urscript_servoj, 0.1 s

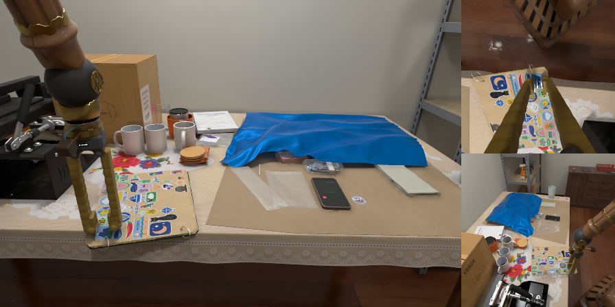R joints -38 16 139 0 24 -20, 426 316 35, 0 0 -100, -85 53 0, 26. Camera 244 -287 462, 64 65 -41, 72 -70 1
servoj([-0.6603, 0.2826, 2.4306, 0.0008, 0.4257, -0.3570])
rq_move(208)

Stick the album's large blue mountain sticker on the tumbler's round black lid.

servoj([-0.6603, 0.2845, 2.4311, 0.0011, 0.4233, -0.3573])
